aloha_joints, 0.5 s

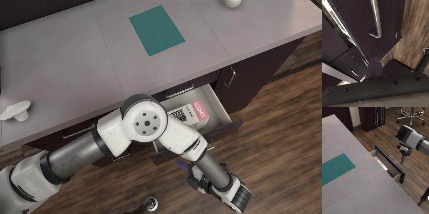R joints 75 97 131 85 71 107 -75, 225 -411 755, 70 46 -55, -62 1 -78, 0. Torso joints 604. Camera 149 -363 1469, 40 -9 -91, -37 -93 -7
[1.317, 1.687, 2.291, 1.482, 1.244, 1.860, -1.300, 0.00, 0.604]

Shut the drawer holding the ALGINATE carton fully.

[1.307, 1.670, 2.295, 1.481, 1.259, 1.836, -1.291, 0.00, 0.605]
